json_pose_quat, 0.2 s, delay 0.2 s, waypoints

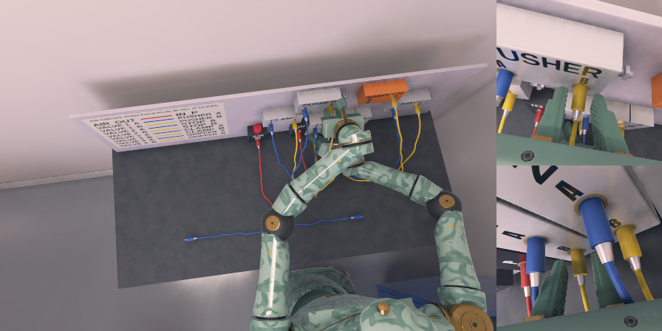R 715 -36 63, 70 37 -62, 0 -86 -51, 27. L 716 -40 313, 70 0 -71, -1 -100 -1, 27. Base. Camera 354 263 1305, 23 -3 -97, -13 -99 0
{"right": {"position": [0.715, -0.036, 0.063], "rotation": [0.245, -0.894, 0.098, -0.362], "gripper": 0.027}, "left": {"position": [0.716, -0.040, 0.313], "rotation": [0.001, -0.924, 0.006, -0.381], "gripper": 0.027}, "base": [0.000, 0.000, 0.000]}

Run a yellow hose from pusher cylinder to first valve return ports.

{"right": {"position": [0.661, -0.059, 0.103], "rotation": [0.243, -0.892, 0.101, -0.368], "gripper": 0.030}, "left": {"position": [0.669, -0.014, 0.333], "rotation": [0.020, -0.923, -0.042, -0.381], "gripper": 0.030}, "base": [0.000, -0.001, -0.001]}
